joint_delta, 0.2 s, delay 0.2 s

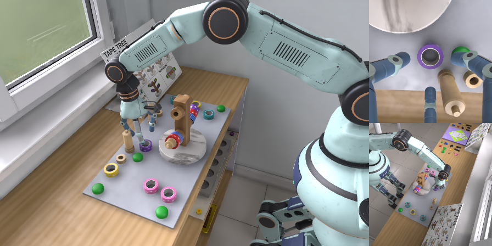R joints -7 53 65 0 63 -56, 572 73 73, -16 -1 -99, 45 89 -8, 63, tips 0 -39 146, 34 20 147, -34 20 147. Torso joints 255. Base. Camera 147 674 708, 31 -71 -63, -92 -40 -1

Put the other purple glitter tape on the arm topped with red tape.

R500526512500462500500t500499500i500500500m500500500
